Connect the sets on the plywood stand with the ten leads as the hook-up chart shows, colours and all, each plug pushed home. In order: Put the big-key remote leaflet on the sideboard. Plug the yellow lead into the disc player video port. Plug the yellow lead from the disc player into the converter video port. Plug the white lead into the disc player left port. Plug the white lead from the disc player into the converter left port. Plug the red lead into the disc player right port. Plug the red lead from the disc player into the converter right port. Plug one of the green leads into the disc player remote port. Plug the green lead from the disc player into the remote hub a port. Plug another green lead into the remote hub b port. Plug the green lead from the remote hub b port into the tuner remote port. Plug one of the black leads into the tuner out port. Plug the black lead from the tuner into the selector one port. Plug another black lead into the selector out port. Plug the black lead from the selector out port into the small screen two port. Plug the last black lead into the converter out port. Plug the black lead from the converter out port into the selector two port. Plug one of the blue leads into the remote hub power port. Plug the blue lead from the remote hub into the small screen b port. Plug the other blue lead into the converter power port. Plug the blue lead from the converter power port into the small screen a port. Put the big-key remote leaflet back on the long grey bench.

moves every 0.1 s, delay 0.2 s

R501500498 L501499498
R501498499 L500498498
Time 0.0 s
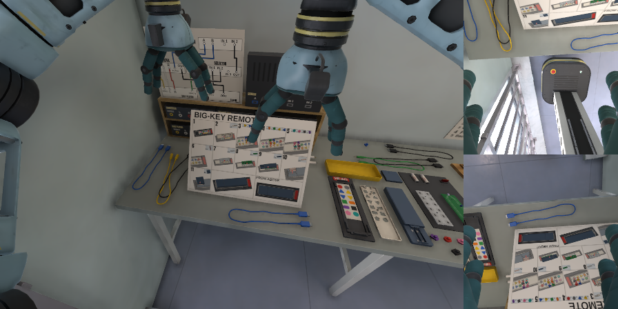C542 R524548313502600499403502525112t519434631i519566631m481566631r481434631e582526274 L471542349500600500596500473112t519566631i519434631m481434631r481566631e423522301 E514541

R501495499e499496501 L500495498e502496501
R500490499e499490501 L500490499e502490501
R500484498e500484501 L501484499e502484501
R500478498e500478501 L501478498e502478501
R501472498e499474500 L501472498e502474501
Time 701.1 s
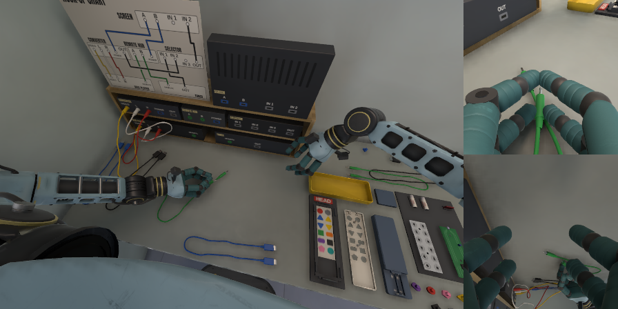C555 R549627330451587510483501401050t518467631i519533631m481533631r481467631e610567259 L476646323588534535534507406000t519504632i519493633m481488632r481510632e385570278 E517554

L458500523505481502500
L460499523505482503500
L462498523505483503500
L464498523505483504500
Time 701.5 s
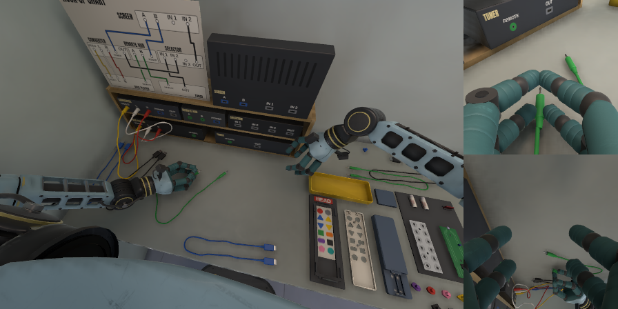C555 R549627330451587510483501401050t518467631i519533631m481533631r481467631e610567259 L463646331578532554553513416000t519504632i519493633m481489632r481510632e383566275 E517554

L465498523505483504500
L465498524505483504500
L465499524504484504500
L465500524504484504500
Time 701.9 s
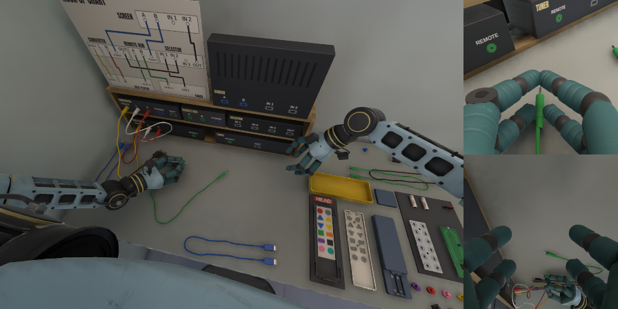C555 R549628330451587510483501401050t518467631i519533631m481533631r481467631e610567259 L451646339565532569566519428000t519504632i519493633m481489632r481510632e382564274 E517554

L466501523503485504500
L471503519503487502500
L477504515502490501500
L486504509
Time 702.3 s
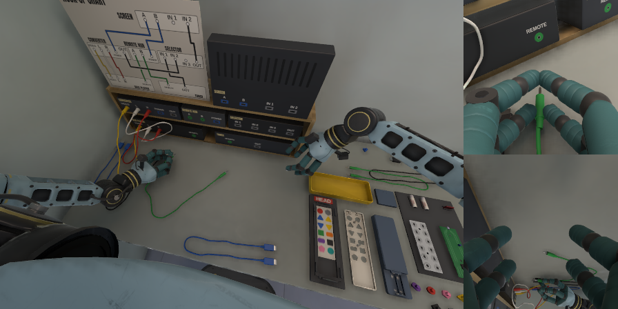C555 R549628330451587510483501401050t518467631i519533631m481533631r481467631e610567259 L438646348550531581578525442000t519504632i519493633m481489632r481510632e382563274 E517554

hold
hold
hold
hold
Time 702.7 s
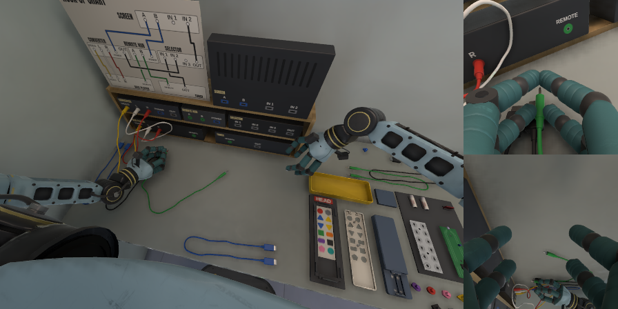C555 R549628330451587510483501401050t518467631i519533631m481533631r481467631e610567259 L434647352544530584581526448000t519504632i519493633m481489632r481510632e382565274 E517554

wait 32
Lt500494497i500510495
Lt500498498i500505497m500506497r500496498
Lt500505499i500498498m500501499r500500499
Lt500507499i500495499m500499499r500502499
Lr500502499
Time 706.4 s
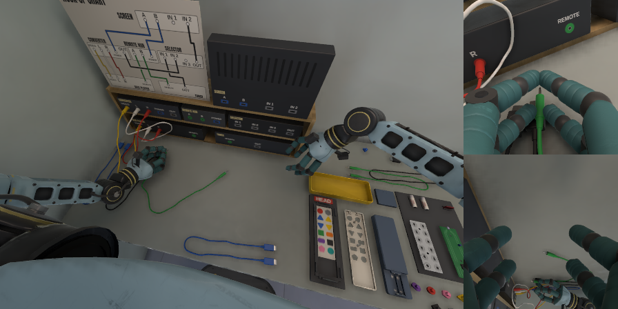C555 R549628330451587510483501401050t518467631i519533631m481533631r481467631e610567259 L434648352544530585581526448000t519505632i519493632m481489632r481510632e382565274 E517554

Lt500504500i500496500m500499499
hold
hold
hold
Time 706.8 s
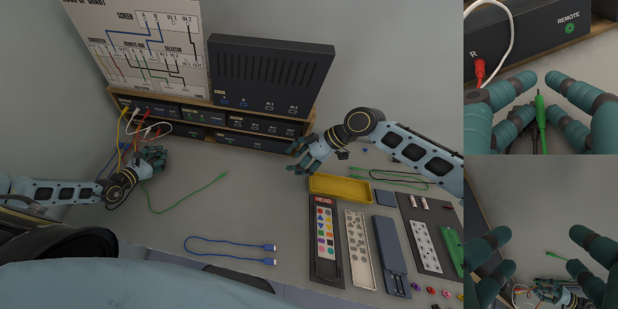C555 R549628330451587510483501401050t518467631i519533631m481533631r481467631e610567259 L434648352544530585581526448007t519512631i519489631m481488631r481513631e382565274 E517554

hold
hold
hold
L500500499501501500500
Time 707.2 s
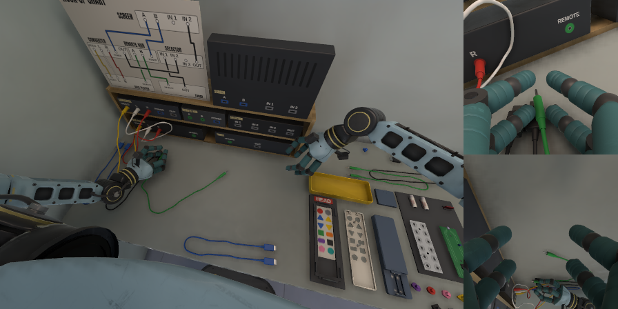C555 R549628330451587510483501401050t518467631i519533631m481533631r481467631e610567259 L434648352544530585581526448009t519512631i519488631m481487631r481513631e382565274 E517554

L500500498502501499500
L499500498503502498500
L499500498504502498500
L499500499504502498500
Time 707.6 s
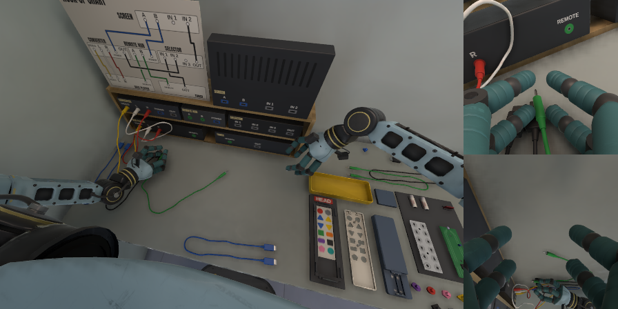C555 R549628330451587510483501401050t518467631i519533631m481533631r481467631e610567259 L433648352545529585581526448009t519512631i519488631m481487631r481513631e382565274 E517554

L499500499504502498500
hold
L500500498
hold
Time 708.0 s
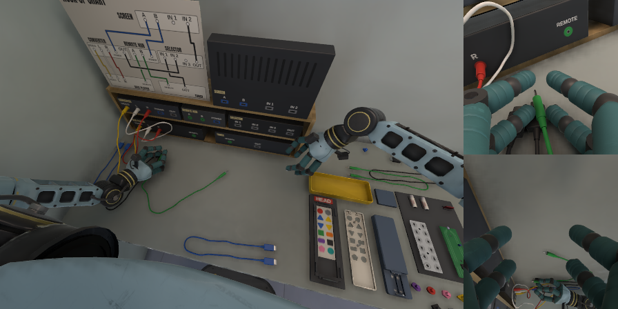C555 R549628330451587510483501401050t518467631i519533631m481533631r481467631e610567259 L433648352548524585581527447009t519512631i519488631m481487631r481513631e383567274 E517554

hold
hold
L501499499500499500500
L501499500501497500500
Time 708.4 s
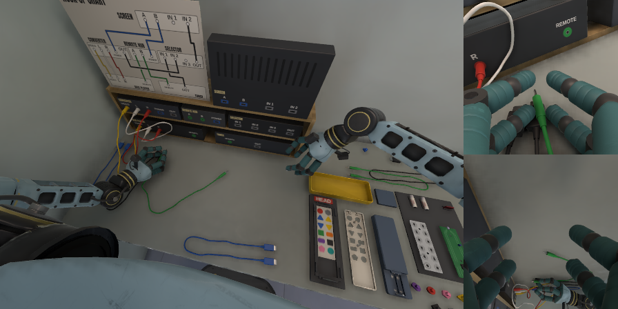C555 R549628330451587510483501401050t518467631i519533631m481533631r481467631e610567259 L433648351548524585581527447009t519512631i519488631m481487631r481513631e383567274 E517554

L501499500501495499500
L500499499501493499500
L500499498502492498500
L500499498502491498500
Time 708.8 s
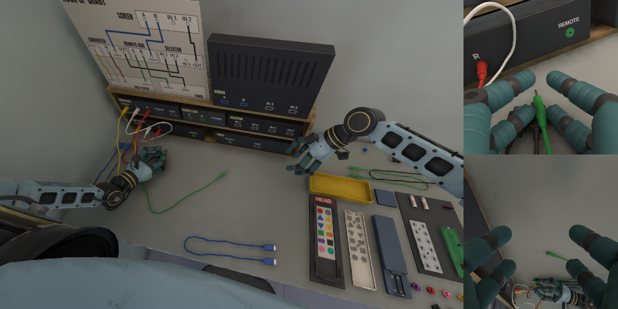C555 R549628330451587510483501401050t518467631i519533631m481533631r481467631e610567259 L433648352545523586582527450009t519513631i519488631m481487631r481513631e383568274 E517554

L500499498502491498500
L500500499501491499500
L501500499501493499500
L501500498501494499500
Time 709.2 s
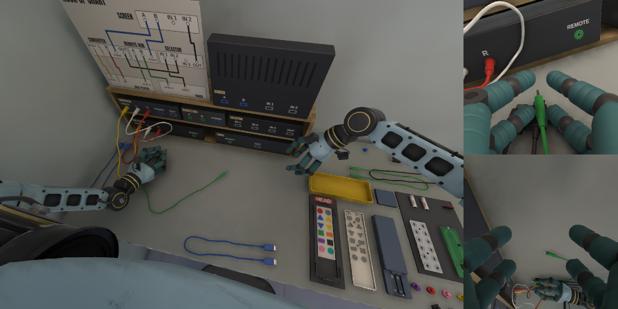C555 R549628330451587510483501401050t518467631i519533631m481533631r481467631e610567259 L433648352536520591588526460009t519513631i519488631m481487631r481513631e384570274 E517554

hold
hold
hold
hold
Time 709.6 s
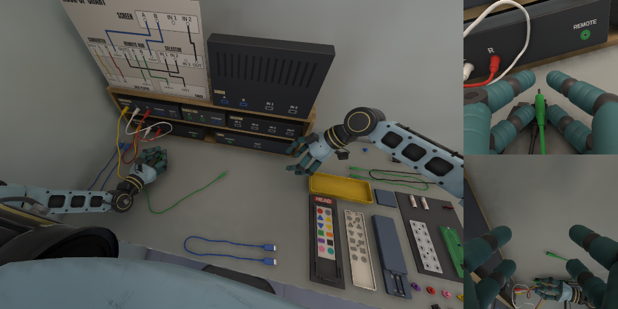C555 R549628330451587510483501401050t518467631i519533631m481533631r481467631e610567259 L433648352531519593590525464009t519513631i519488631m481487631r481513631e384571274 E517554

hold
hold
hold
hold
hold
